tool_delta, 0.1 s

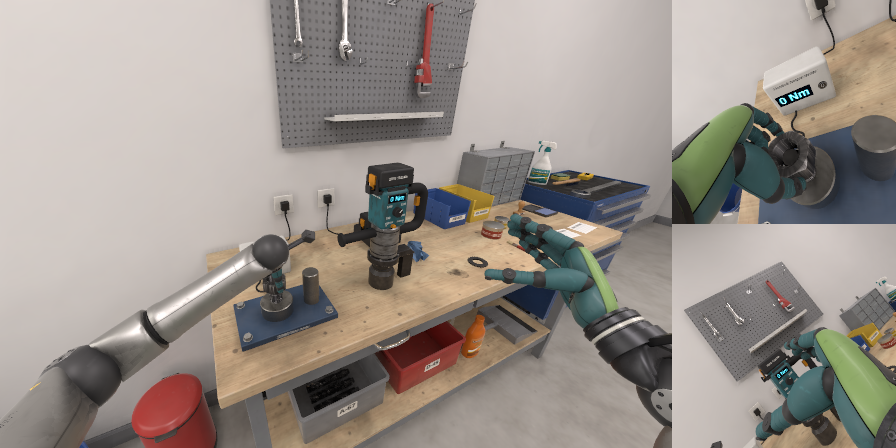R 263 209 357, -76 -4 65, 60 -40 69, 96, tips 15 -12 123, 21 106 124, 4 106 125, -13 107 122, -28 104 102. L -172 458 595, 6 98 21, 61 13 -78, 36, tips 17 -11 125, 16 -80 125, 6 -45 62, -10 -43 56, -22 -42 51. Camera 584, 0 43 90, 100 0 0

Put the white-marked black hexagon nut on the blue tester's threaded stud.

R500500500 L500499501497503519484t502466493i503531492m500500500r500501500l500500500
